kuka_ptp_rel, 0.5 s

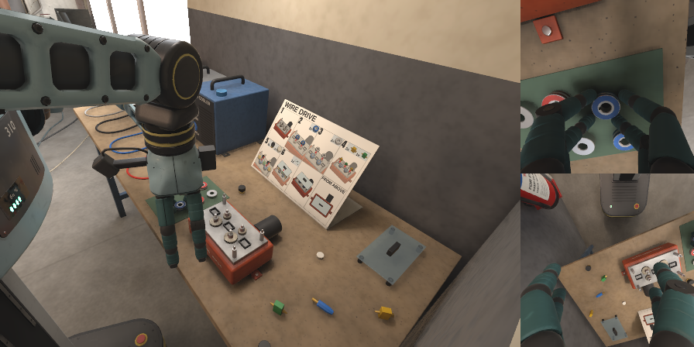R joints -19 147 40 116 -39 74 139, 378 -158 1151, 0 0 -100, 0 100 0, 112, tips 19 -66 131, 19 66 131, -19 66 131, -19 -66 131. L joints 72 65 -101 122 -111 71 -109, 361 237 838, -1 -1 -100, -99 -17 1, 26, tips 18 22 132, 19 -21 131, -19 -24 131, -19 13 131. Torso joints 726. Base. Camera 388 -466 1456, 27 76 -58, 95 -29 6

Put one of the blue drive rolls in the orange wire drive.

R: PTP_REL {A1 0.28, A2 -0.16, A3 0.00, A4 0.36, A5 0.00, A6 -0.03, A7 0.17}
L: PTP_REL {A1 0.22, A2 0.30, A3 0.15, A4 0.48, A5 0.13, A6 0.36, A7 -0.04}
L: GRIP(10.0)
L: SET_thumb({thumb_x 0.0, thumb_y -4.5, thumb_z -1.5})
L: SET_index({index_x 0.0, index_y 9.0, index_z -2.4})
L: SET_middle({middle_x 0.0, middle_y 9.9, middle_z -2.5})
L: SET_ring({ring_x 0.0, ring_y -8.9, ring_z -4.0})
